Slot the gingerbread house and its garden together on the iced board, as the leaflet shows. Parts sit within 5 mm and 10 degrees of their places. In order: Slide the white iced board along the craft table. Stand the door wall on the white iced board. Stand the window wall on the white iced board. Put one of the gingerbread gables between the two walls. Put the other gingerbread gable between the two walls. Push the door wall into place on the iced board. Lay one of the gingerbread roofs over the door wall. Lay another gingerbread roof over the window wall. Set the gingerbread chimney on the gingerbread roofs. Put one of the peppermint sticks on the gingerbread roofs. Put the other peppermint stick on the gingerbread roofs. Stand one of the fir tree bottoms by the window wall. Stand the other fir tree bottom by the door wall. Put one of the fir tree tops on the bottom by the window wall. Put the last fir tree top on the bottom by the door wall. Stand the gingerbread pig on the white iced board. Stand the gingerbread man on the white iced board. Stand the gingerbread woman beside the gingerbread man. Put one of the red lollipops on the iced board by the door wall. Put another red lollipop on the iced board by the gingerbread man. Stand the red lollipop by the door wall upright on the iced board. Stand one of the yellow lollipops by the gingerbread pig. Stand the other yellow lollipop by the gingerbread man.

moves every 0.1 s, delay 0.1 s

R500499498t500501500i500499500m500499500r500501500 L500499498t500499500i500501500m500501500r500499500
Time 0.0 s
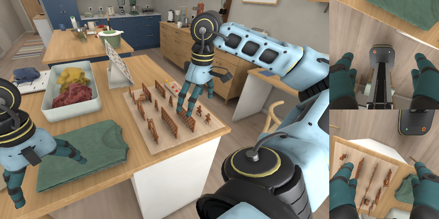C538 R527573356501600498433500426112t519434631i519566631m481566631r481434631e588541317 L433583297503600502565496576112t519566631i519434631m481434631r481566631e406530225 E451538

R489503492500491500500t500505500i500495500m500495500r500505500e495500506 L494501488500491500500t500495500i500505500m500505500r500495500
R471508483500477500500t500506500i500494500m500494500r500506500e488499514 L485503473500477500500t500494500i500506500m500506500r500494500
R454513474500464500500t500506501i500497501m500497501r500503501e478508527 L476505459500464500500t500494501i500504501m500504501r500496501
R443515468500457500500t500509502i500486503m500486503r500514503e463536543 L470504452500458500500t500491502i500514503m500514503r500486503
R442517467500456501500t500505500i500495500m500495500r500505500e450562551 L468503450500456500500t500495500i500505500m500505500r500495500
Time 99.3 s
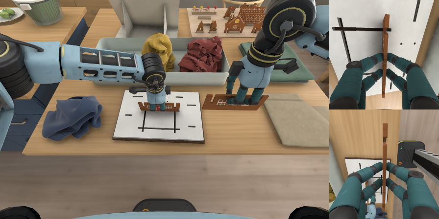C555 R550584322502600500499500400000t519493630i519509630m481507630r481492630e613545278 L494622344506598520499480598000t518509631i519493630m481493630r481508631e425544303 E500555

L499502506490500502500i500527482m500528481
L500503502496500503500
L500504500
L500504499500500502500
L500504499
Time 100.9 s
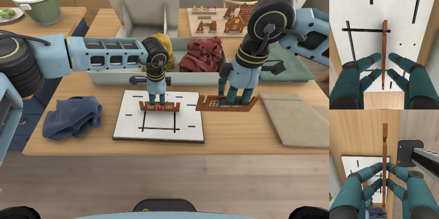C555 R543588323501600495499495400000t519493630i519509630m481508630r481492630e610545282 L493616346503600508500492600018t518519631i519484630m481484631r481517631e429544304 E500555

R443530508490501501500 L453458471498499500500t500501500
R443530508490501501500 L449460468
R444530508491501502500 L448461467497500501500
R446530508491501502500 L447463466
R446530509491501502500 L447464467497499502500i500500501m500500501
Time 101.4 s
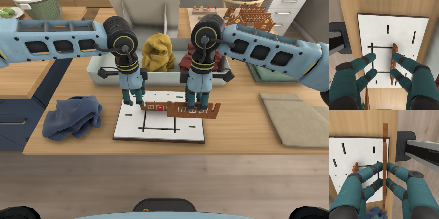C555 R521601326500598480498480402000t519493630i519509630m481508630r481492630e591551297 L474599334503600507499493600029t518523631i519477630m481477630r481522631e409534295 E500555

R447530509491501502500 L447464468
R448531509491501502500 L448464469497499501500
R452532508492501502500 L451466470497500501500
R462534506 L466476477
R473534503 L483487487
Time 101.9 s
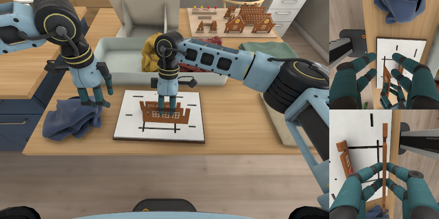C555 R499615330498594465497465406000t519493630i519509630m481507630r481492630e568558304 L453584321503600505498495600029t518523631i519477631m481477631r481522631e390532278 E500555

R486524501 L496495495
R496513500
R500504500
hold
hold
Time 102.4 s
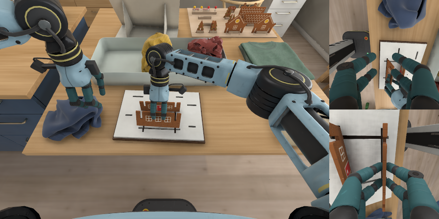C555 R494623331497594465497465406000t519493630i519509630m481507630r481492630e560562304 L450582319502600504498496600029t518523631i519477631m481477631r481522631e387532275 E500555

hold
hold
hold
L503499499
hold
hold
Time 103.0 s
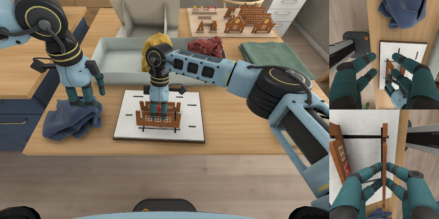C555 R494623331497594465497465406000t519493630i519509630m481507630r481492630e560562304 L450582319502600504498496600029t518523631i519477631m481477631r481522631e387532275 E500555

hold
R501502498
R501504498
R502507497
R502507498
R502507498
